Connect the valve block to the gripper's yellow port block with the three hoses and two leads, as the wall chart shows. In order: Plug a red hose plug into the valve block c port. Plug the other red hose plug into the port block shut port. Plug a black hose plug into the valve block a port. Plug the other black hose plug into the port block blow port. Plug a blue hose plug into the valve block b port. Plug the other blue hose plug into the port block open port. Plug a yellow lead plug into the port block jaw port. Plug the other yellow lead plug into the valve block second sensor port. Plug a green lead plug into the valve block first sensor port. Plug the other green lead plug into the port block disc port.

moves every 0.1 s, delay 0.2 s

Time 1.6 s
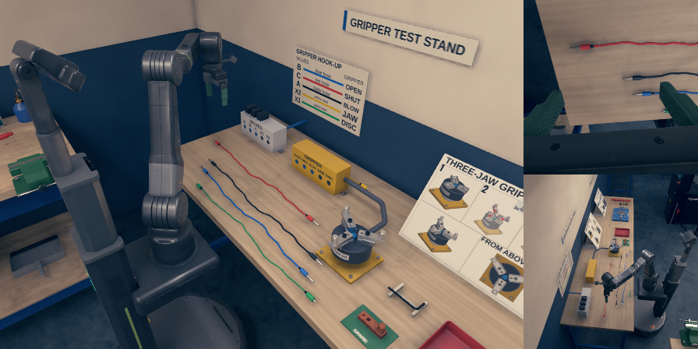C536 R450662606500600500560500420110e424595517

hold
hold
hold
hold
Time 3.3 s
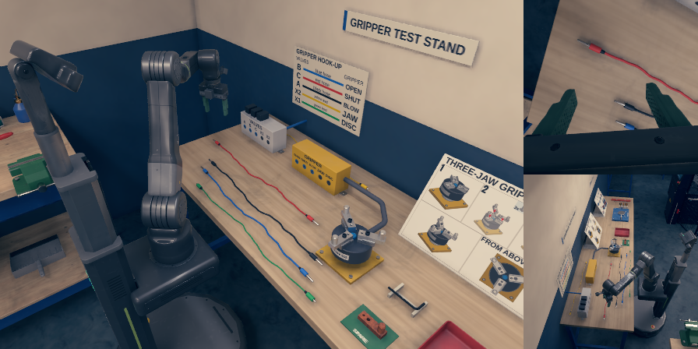C536 R447680612503600507594500465079e423597522

R499517504502484500494
R498517504502484500500
R497517504503484500494
R497517504503484500500
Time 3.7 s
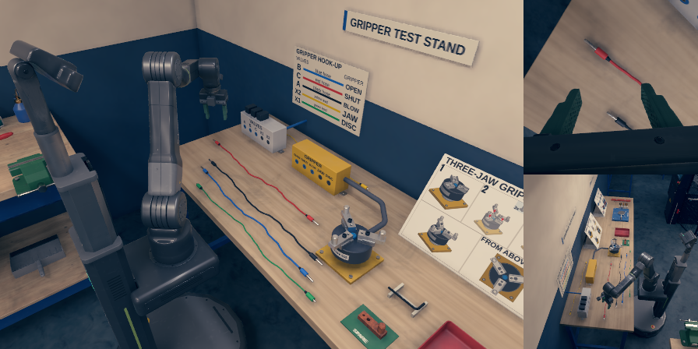C536 R446689615501599511600500492068e423598524

R500517504502485500495
R500517505502485500500
R498517505502484501494
R497516504503484501500
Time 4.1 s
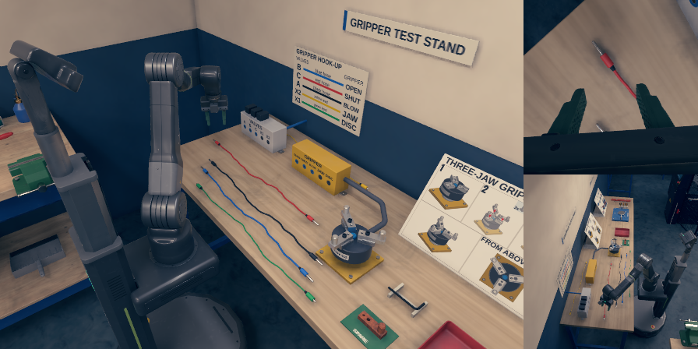C536 R446696617498599514599500513057e424600528

R498516504503484501495
R498516504502484501500
R498516504502485501496
R499515503502486500500
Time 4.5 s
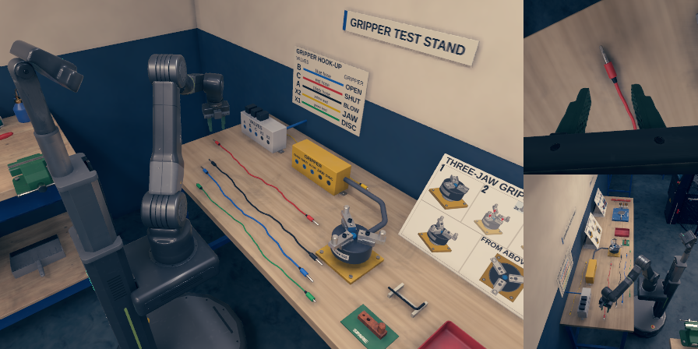C536 R445704619493598516593501538046e425603532

R499513502502488500500
R499509501501492501500
R499505500501495501500
hold
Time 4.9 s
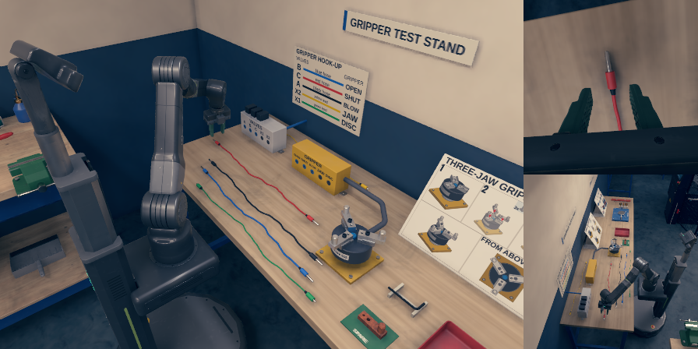C536 R444711621488598517583500556042e426606535

R499500499500499500503
R500499499
hold
hold
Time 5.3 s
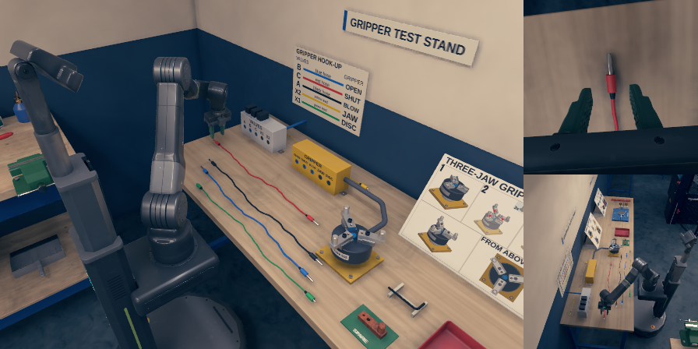C536 R444712621487598517581500559042e427606536

R500499499500500500497
hold
hold
hold
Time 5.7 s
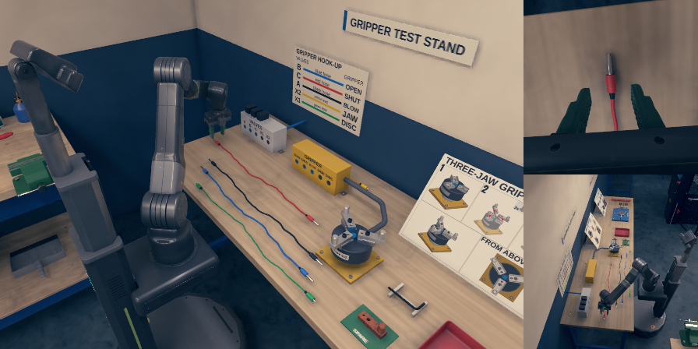C536 R444712621487598517581501559045e427606536

hold
R499499498
R499498497
hold
hold
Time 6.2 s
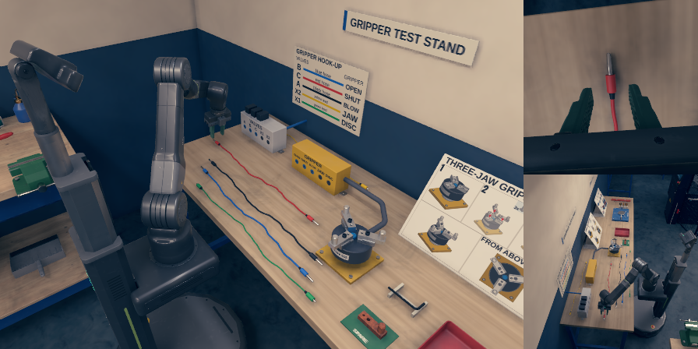C536 R444712621487598516581501559040e427606536

hold
R500503499500500500497
R500509500500500500491
R500515501
